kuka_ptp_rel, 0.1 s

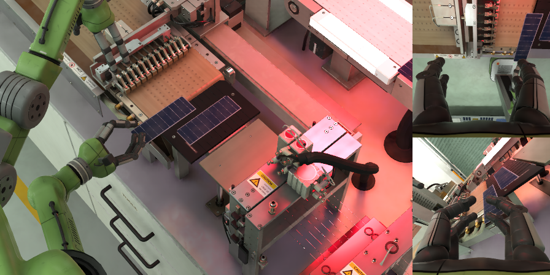R joints -71 -4 39 52 75 77 20, 464 226 234, 99 10 -12, -1 -74 -67, 16, tips 18 -16 146, 18 16 146, -18 16 146, -18 -16 147. L joints 24 11 90 17 72 -162 138, 516 396 358, 0 0 -100, 0 -100 0, 126, tips 18 74 147, 18 -74 147, -18 -74 147, -18 74 147. Torso joints 773. Camera 34 -581 1592, 34 42 -84, 76 -65 -2

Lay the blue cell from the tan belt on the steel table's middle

R: PTP_REL {A1 -0.72, A2 1.74, A3 -3.19, A4 -0.24, A5 -2.39, A6 1.35, A7 10.93}
R: GRIP(16.1)
